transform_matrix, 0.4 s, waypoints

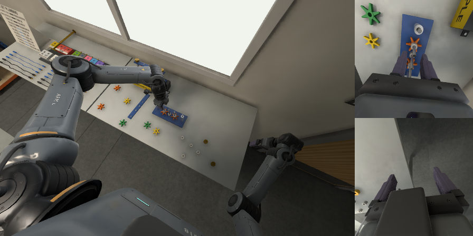R 526 -384 101, 0 0 -100, 0 -100 0, 94. L 492 285 129, 1 0 -100, 100 -1 1, 34. Base. Head 28 69. Camera 210 26 850, 32 17 -93, 46 -89 0
right matrix: 1.000 0.000 0.000 0.526 0.000 -1.000 0.001 -0.384 0.000 -0.001 -1.000 0.101; gripper: 0.094
left matrix: 0.007 1.000 0.007 0.492 1.000 -0.007 -0.002 0.285 -0.002 0.007 -1.000 0.129; gripper: 0.034
base: 0.000 0.000 0.000
head: 0.482 1.200

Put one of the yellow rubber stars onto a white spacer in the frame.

right matrix: 1.000 0.000 0.000 0.525 0.000 -1.000 0.000 -0.384 0.000 0.000 -1.000 0.101
left matrix: 0.163 0.987 0.001 0.436 0.987 -0.163 0.001 0.278 0.001 0.000 -1.000 0.141; gripper: 0.076
